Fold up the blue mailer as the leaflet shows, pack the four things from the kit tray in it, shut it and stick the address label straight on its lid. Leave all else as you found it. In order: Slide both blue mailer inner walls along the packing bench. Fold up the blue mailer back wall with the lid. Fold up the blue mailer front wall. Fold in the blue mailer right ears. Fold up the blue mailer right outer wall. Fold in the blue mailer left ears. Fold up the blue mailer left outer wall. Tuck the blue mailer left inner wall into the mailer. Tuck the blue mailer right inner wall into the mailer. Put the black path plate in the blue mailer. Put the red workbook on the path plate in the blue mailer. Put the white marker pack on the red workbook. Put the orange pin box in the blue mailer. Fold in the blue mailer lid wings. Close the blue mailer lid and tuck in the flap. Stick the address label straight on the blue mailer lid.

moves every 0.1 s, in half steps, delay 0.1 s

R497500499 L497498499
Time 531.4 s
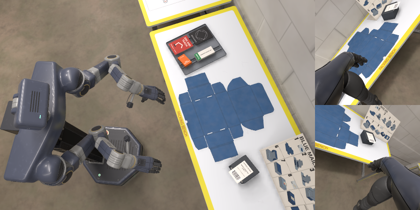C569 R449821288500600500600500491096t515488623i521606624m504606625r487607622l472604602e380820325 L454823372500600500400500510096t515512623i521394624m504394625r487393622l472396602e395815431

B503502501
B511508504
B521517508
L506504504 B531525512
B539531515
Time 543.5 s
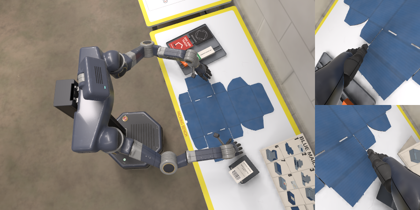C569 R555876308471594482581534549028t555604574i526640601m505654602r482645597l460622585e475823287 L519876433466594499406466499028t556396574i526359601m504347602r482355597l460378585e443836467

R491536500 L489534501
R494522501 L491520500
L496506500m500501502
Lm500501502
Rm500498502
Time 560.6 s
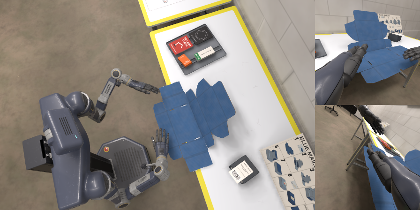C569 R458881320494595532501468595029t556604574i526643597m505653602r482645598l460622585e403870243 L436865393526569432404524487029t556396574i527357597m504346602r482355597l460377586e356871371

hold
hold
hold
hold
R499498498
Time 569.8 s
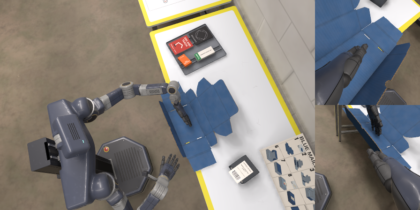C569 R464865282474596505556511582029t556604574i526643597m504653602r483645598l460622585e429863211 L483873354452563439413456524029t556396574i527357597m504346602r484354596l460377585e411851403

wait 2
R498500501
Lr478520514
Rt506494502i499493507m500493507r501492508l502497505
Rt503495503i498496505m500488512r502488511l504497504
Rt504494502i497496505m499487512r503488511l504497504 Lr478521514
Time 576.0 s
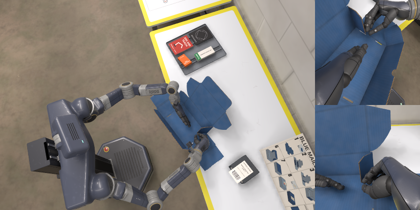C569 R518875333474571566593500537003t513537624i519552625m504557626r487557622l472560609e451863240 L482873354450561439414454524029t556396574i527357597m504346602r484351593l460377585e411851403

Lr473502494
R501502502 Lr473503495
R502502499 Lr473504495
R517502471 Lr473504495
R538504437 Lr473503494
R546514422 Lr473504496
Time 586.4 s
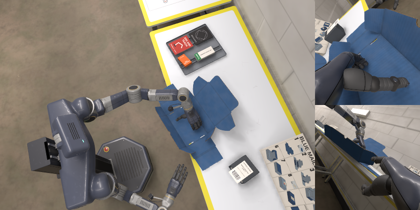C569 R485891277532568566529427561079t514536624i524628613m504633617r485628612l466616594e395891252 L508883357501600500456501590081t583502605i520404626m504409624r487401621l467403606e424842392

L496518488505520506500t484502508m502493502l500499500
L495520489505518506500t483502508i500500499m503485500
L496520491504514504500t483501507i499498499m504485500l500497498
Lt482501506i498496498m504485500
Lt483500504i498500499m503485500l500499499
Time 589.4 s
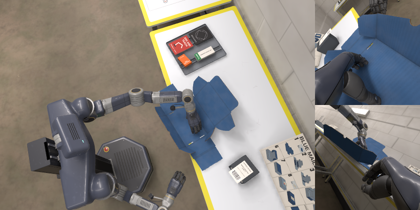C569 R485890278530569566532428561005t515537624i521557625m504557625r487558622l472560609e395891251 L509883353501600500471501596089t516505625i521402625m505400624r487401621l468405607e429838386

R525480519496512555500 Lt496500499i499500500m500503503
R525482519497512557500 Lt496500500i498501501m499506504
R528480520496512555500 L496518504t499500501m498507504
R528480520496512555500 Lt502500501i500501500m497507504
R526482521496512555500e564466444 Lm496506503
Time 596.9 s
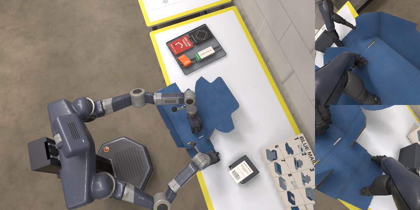C569 R525881298474596487585529543095t512526628i524627613m506643611r485629612l468614596e464840237 L509882354496600508471492595090t515506624i521400625m501401623r487401621l468403607e431834383

R490512494495504512500i500498501 L498500501i500504501m502506504
R484512495495508512500t500500501i501499501r499502499 Li500501500m506506504
R479512495495510509500i501500500r500502500 Li500498500m507505503
R477512494495510509500t499498500i501501499 Lm507502501
R479512493495510509500t500501500i500502499e503496501 L495506503m506498499
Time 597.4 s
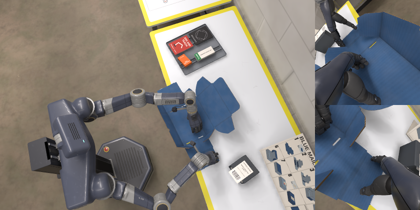C569 R523881298473596488587529540093t513527628i524627613m507643612r485629611l467614595e464840236 L509881353496600508471491595086t515506624i521403626m505405627r487401621l468403607e431833382

Rt500500499i500506496 Lm502493497
Rt500499500i499506496 Lm497493496
Rt500499500i498505495m499486509 Lm493493496
Rt500499500i499500500 Lm492492497
R488512495i500497502 Li500500499m493497500
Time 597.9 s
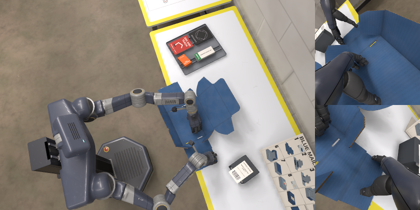C569 R522881298473596489588529536095t512526628i523631609m507642612r485629611l467614595e463840235 L509882354495599509471490595090t515506624i521401626m505399623r487401621l468403607e431833382

R477512489t500499500 Li500497498m500503503
R468512485i501497502 Li499496498m503505503
R466512485 L496502500i499499499m505507503
R471512487 L496504502i500502501m506509503
R480512492l499502498 Lm505509503
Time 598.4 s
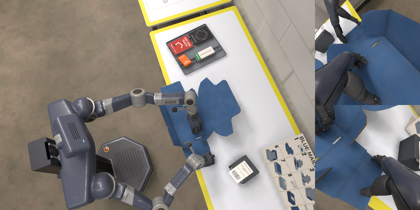C569 R517881296473596489589529536095t513525628i524628612m507642612r485629611l467614595e461842231 L509882353495599509471490595091t515506624i521398624m503399625r487401621l468403607e431833383

Lm503509502
Lm499505501
Li500501500m496502500
R494508496 L496506504m493499498
R494496496 L497502504m493496497
R492486497 L497496504m493494497
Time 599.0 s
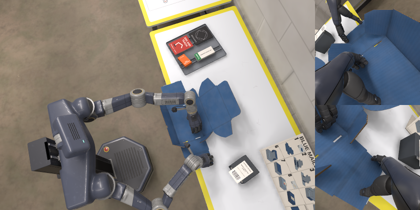C569 R516880295473596489588530536094t513525628i524628612m507642612r485629611l467614595e461843230 L509882353495600509472490595087t515506624i521402625m504405626r487401621l468403607e431833383

R495478498m500489507 L496492502m497492498
R490462489m500492504 L496490502m502496500
R479438466503498501500e494476470 L491494504499498498500m504501502
R466438450509492491500 L488498508496498497500m504504502
R456476457522482478500 L489500510496498497500
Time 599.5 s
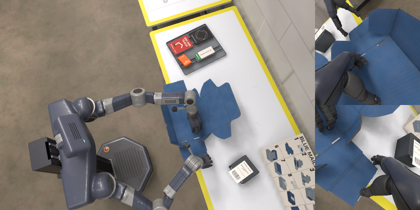C569 R513871291470595488587532536086t513525628i524628612m506626622r485629611l467614595e461838228 L508881354495599509471490595091t515506624i521402625m502397624r487401621l468403607e431834384

R453516472531474469500 L491500509496498497500
R454532478534472465500 L492504511496498497500
R455536482534472465500 L492504511495498498500m500501500
R454538483534472465500e364600487 L492504511495498498500
R454538483534472465500 L491506509496498497500
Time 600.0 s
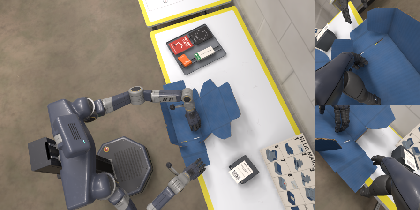C569 R503874284499599512580494560086t512525628i524628612m506626622r485629611l467614595e434860212 L507881357497600505469494595089t515506624i521402625m504401625r487401621l468403607e428837388

R455538482534472465500 L491508509498498496500e489510514
R455538482534472465500 L493508508499498498500e492504511
R457540481534472465500e399564590 L494510505497498499500
R459542480532472466500e431558619 L496514504m501502501
R458544483532470466500e466544621 L497516504m501503502
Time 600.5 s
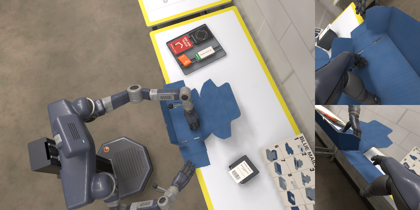C569 R491884280524585547552448567086t512525628i524628612m506626622r485629611l467615595e398883226 L505883358499600502467497594089t515506624i521402625m503400624r487401621l468403607e425840392

R464538486528474471500e491524585 L497518504m502505503
R480522492515486486500 Lm502506503
L496518504m501507503
Lm500507503
R498502501 Lm499508502
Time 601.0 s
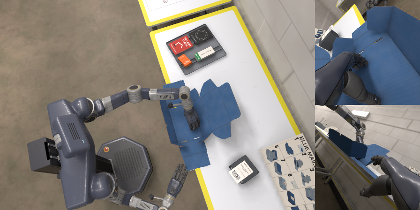C569 R485890278531567567528426561086t512525628i524628612m506626622r485629611l467615595e393890245 L506883358501600500467500594089t515506624i521402625m505401626r487401621l468403607e425841392

hold
Lm498507500
R498500501
Lm498506499
R498500501l500501499 Lm499506500
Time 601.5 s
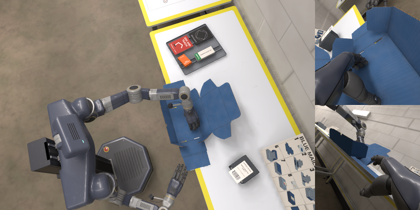C569 R485890278530568567529427562086t512525628i524628612m506626622r485629611l467615594e393890245 L506883358501600500467501594089t515506624i521402625m504402625r487401621l468403607e425841392

Lt500499500
L496516506m500506502
R498502501 Lt500498500i500500501m501506504
R493526504500502500500e496506538 Li500501501
R487558509500506500500e493510577 Li500500501m502507504
R487574513500506500500e494506579 Lt500501500i500500499m502506503
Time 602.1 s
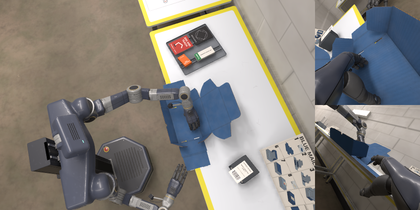C569 R484893277531568566529427561086t512525628i524628612m506626622r485629611l467615595e393890249 L506883358501600500467500594087t515504624i521402626m504401625r487401621l468403607e425841392

R494572514500506500500 Li500500499
R520552517498504501500 Lm500506501
R553522516 Lm499506499
R546482513 Lm498505499
R520444504 Lm498505499
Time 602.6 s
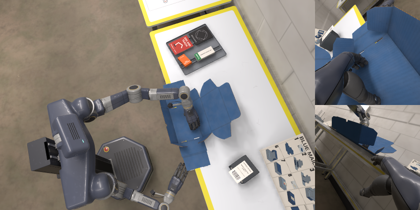C569 R490908282533568565532427560086t513525628i524628612m506626622r485629611l467615595e395891251 L506883358501600500467501594088t515505624i521402625m504401625r487401621l468403607e425841392

R505426497497498499500 Lm498505500
R504424496496496500500r500499500 Lm498505501
R507426501493494504500 Li500500501m499505503
R508426512491490504500i499500500 Li501502501m500507504
R508428525489488505500i498499501r500501500 Lt501500501i501502501
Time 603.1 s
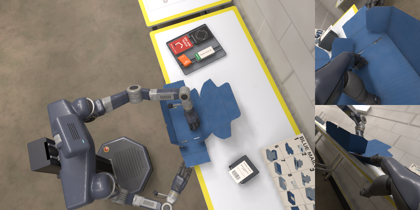C569 R492888282530572563530431565085t512525628i525626613m506625622r485628612l467615595e401889240 L506883358501600500467500594089t515505624i521401626m503401624r487401621l468403607e425841392

R508432534489488505500t500501500i497498502 Li501501500m501507504
R511438541487486504500 Li500499500m502506503
R516442546485482505500i500505497 Lt500499500m502505502
R517448552484480503500i503510493 Lm501504501
R519456557484478503500i504506496 Lt499500499m500504500
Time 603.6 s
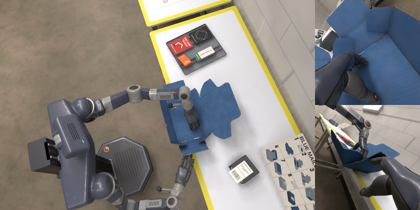C569 R495873291518581556524441577083t512526628i521623616m506625622r485629612l467615595e416881227 L506883358501600500467501594088t516505625i522402626m505402627r487401621l468403607e425841392

R522472563487472502500i505505496 Lm499503499
R524490566492468502500t500501500i505505496 Lm499503498
R520508568494470501500i502505496 Lm498503499
R516522568495472498500i498505495 Li499499499m498503501
R507532568492476497500i494503497e551472535 Lt501501500i499497498m498504503
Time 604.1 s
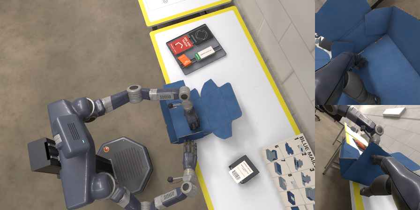C569 R500867308501587550503450587087t512527628i528632609m506625622r485629612l467615595e441867226 L506883358501600500467500594088t515504624i521401626m504401624r487401621l468403607e425841392

R499536565488482499500t500499500i495499501 Lt501502500i500496498m499506504
R497528544i499498502m500499501 Lt502502500i500499499m500507504
R499514516i501497503 Lt500500501i500502501m501506504
R501504479497506499500t500499500i501497503 Li500503501m502505503
R505496446498512501500 Lm503504502
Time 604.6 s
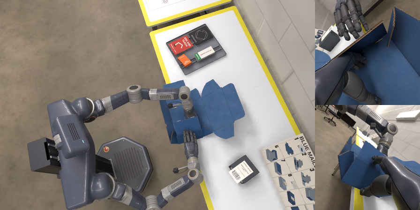C569 R501873320495589546491454588088t513526628i523630611m507628621r485629612l467615595e449863233 L506883358501600500467501594091t516507624i521399624m503403626r487401621l468403607e425841392

R509492429500516500500 Lt500499500m502502501
R508490425502518499500e465510461 Lm502502499
R501496430500526500500 Li500501501m500502498
R494504438500536500500 Lm499502498
R488510448500542500500 Lt499500499m498502500
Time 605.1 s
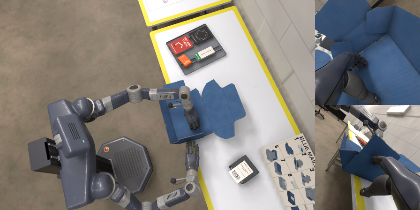C569 R503872300505588547509453588086t512526628i524628612m507626622r485629612l467615595e435869223 L506883358501600500467500594089t515505625i520401625m505401624r487401621l468403607e425841392

R485512456500544500500 Lt499497499i501501500m498503502
R487514460500546500500 Lt500494499i502502500m498504503
R488514461500544500500 Li504502500m498507504
R492508475500528500500e453522510 Lt500502500i503503500
R497502490 Li501500500m500507504
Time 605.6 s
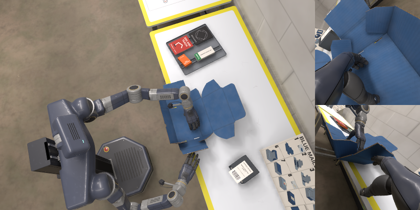C569 R500875289523588542542452577086t513526628i524628612m507626622r485629612l467615595e417880225 L506883358501600500467500594083t515500624i522402625m503401625r487401621l468403607e425841392

R500502500 Lt500504501i498499500m501505503
R501502502498500501500 Li498498500m502504502
R499500503 Lm503503501
Lm502502500
Lm502501499
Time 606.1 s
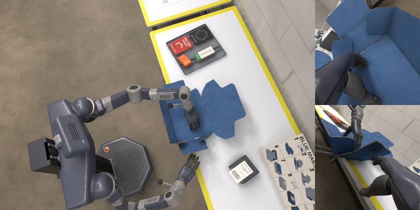C569 R500876288524588540545453576086t513526628i524628612m507626622r485629612l467615595e415880225 L506883358501600500467501594088t515505625i522402625m504402626r487401621l468403607e425841392

Lm501501498
Lm500501499
R500498500 Lt501501499i499500500m499502501
Lm498503503
Lt502499499m498506504
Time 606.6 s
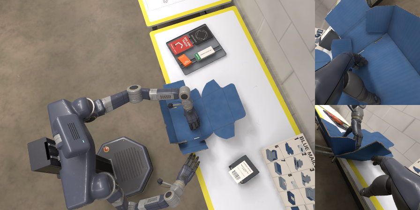C569 R500876288524588540545453576086t513526628i524628612m507626622r485629612l467615595e415880225 L506883358501600500467500594089t515504624i521401625m504400624r487401621l468403607e425841392

Lt502500500i500501501m498507504
Lt500501500i500501500
R502484490 L496506504m499506503
R509448460 L496474506t499500500i501500500m500504502
R512412447 L495444512503494505500m502504501
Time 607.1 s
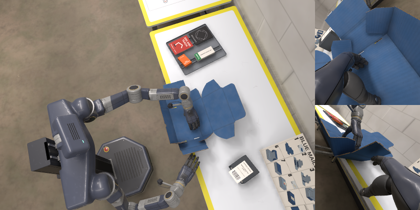C569 R500874287524588540545453576086t513526628i524628612m507626622r485629612l467615595e416880224 L505883358501600500467500594088t516505624i521403626m503402627r487401621l468403607e425841392

R506388466 L488428521496486506500i500499500m502498498
R497378490e561430452 L483438537491478509500m501496498
R497376504500498500500e566420457 L480458550486472512500m500496498
R504392522494490501500 L478474555484468512500
R519430557479472503500 L477482558482466513500
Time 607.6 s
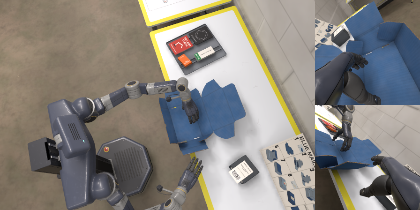C569 R502841280523589540544454577086t513526628i524628612m507626622r485629612l467615595e435858210 L502867368492599492449503586088t515505624i521401626m504402626r487401621l468403607e421837400

R528462584470456506500 L477482558482466513500e468506536
R530484597467450505500 L478484560485466514500e468500536
R528494598466450503500 L475482559484466512500
R528498598464450504500 L475482557482468513500
R523498600466454503500 L475482557482468513500
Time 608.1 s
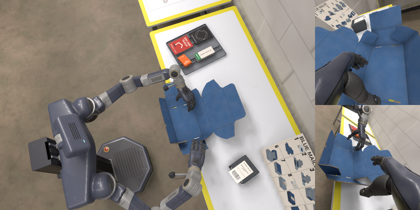C569 R510834303505598517507483598086t513526628i524628612m507626622r485629612l467615595e464829229 L496862383486595472423507564088t515505624i521401626m504402625r487401621l468403607e412840410

R515504608470460503500 L476482556484466512500
R504512616479470502500 L476482556484466512500
R487518618489484501500e511468608 L476482556484466512500
R477524616497496499500e501488584 L476482554484466512500
R473528613e497500580 L476480554482468513500
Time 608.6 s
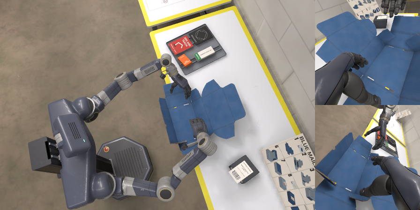C569 R511837334500600497478503598086t513526628i524628612m507626622r485629612l467615595e472815262 L490857399487587453406504534088t515505624i521401626m504402625r487401621l468403607e402842416

R477524594 L478484546486474512500
R488514548 L489492523494486505500
R496504511 L496498502499496503500
hold
hold
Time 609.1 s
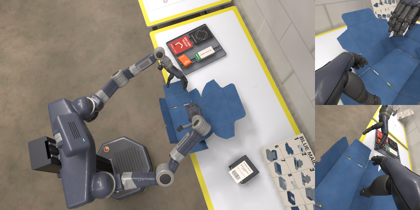C569 R508841350500600497479503598086t513526628i524628612m507626622r485629612l467615595e471816271 L487855407490582443402500518088t515505624i521401626m504402625r487401621l468403607e399842418

hold
hold
R498500496
hold
R497498495
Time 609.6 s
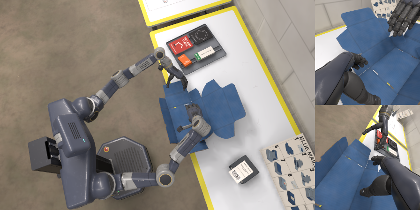C569 R508841350500600497479503598086t513526628i524628612m507626622r485629612l467615595e471816271 L487855407489582443402500519088t515505624i521401626m504402625r487401621l468403607e399842418

hold
hold
Lt500493500i500503500m500504500r500504500l499504501
Lt500478501i500511502m500515500r500515501l496505501
Lt499467501i501516502m499512501r498515501l492515504
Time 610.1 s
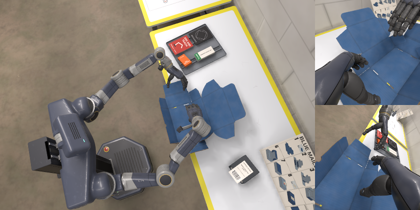C569 R508841350500600498479503598086t513526628i524628612m507626622r485629612l467615595e471816271 L487855406489582444402500519081t515501624i521404626m504404625r487404621l468407608e399842418

Lt498474501i502514501m498508503r497512501l492515503
Lt500478499i501514500m499507503r498510501l495511502
Li500512500m500509501r500510501
Lt501493499i500510500m500511500r501510501l499500499
Li499510500m500511499r501510500l500501500
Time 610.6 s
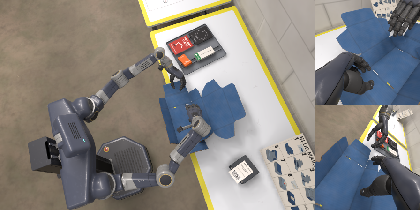C569 R508841350500600497479503598086t513526628i524628612m507626622r485629612l467615595e471816271 L487855406489582444402500519023t515464624i522428627m503423628r485426624l460426612e399842418

Li499511499m501511499r501511499l501504500
Li499511498m501511499r502511498l502507500
Li500509498m501511498r502510498l501505500
Lm500509498r501506499l501505499
Li500502500l500504499
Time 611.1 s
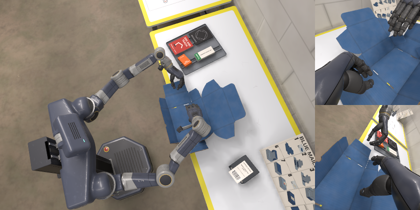C569 R508841350500600497479503598086t513526628i524628612m507626622r485629612l467615595e471816271 L487855406489582444402500519007t515463624i521442625m504439626r488441622l461432612e399842418

Ll500505499
Ll501505498
L498498496l501505498
Ll500505498
hold
Ll499503499
hold
Rt500492500i499493505m498488504r501487507l503493505
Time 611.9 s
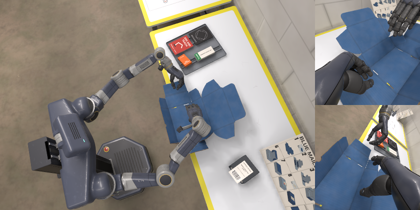C569 R508841350500600497479503598086t513526628i524628612m507626622r485629612l467615595e471816271 L487855406489582444402500519005t515463624i521443626m504443625r488442622l463442609e399842418

Rt502491499i498486508m497486505r502486508l503492506
Rt504490499i498486508m498488504r501485507l503492506
Rt503487499i499486507m499492501r501488504l502492505
Rt501485499i499485505
Rt499483498i500490504m500496500r501493501
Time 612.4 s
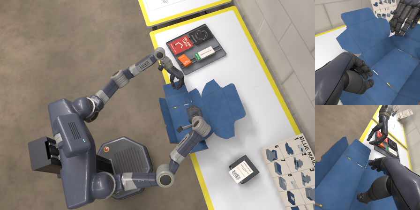C569 R508841350500600497479503598083t516511627i522610622m504609627r487609621l471602604e471816271 L487855406489582444402500519005t515463624i521443626m504443625r488442622l463442609e399842418

Rt499487498i500494501m500495499r500494501
Ri500496501r500494500
Ri500498500m500495499r500495500
Ri500498500m500495499
Rt500499500
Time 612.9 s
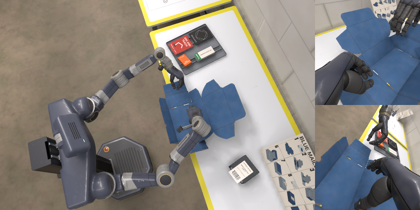C569 R508841350500600497479503598089t515496625i521599625m504601626r487600622l472599605e471816271 L487855406489582444402500519005t515463624i521443626m504443625r488442622l463442609e399842418

hold
hold
B501504496
B502516486
B504528476
B504532472
